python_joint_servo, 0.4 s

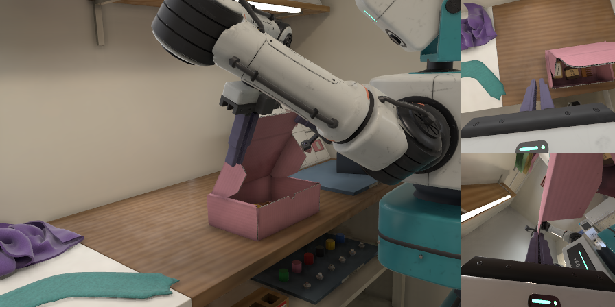R joints 35 42 -24 97 151 -70 72, 429 -92 252, -13 96 26, -83 3 -56, 2. L joints 140 48 -109 127 105 -80 73, 409 174 197, 40 -1 -92, -3 -100 0, 9. Torso joints 307. Base. Camera -168 806 380, 67 -72 -20, -74 -67 -4
right.servo_j([0.603, 0.732, -0.420, 1.698, 2.628, -1.214, 1.265])
right.gripper.move(0.002)
left.servo_j([2.437, 0.835, -1.905, 2.210, 1.825, -1.395, 1.272])
left.gripper.move(0.009)
torso.move(0.307)
base.move(0.000, 0.000, 0.000)

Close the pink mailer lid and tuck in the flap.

right.servo_j([0.567, 0.648, -0.317, 1.692, 2.502, -1.340, 1.130])
right.gripper.move(0.000)
left.servo_j([2.433, 0.823, -1.894, 2.145, 1.877, -1.426, 1.216])
left.gripper.move(0.003)
